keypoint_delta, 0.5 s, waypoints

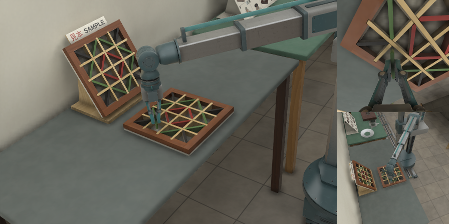R -123 851 1231, 1 100 -9, 99 0 13, 7. Camera 910, -5 56 83, 100 9 0

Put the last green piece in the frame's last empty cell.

R500512504506500501493500500
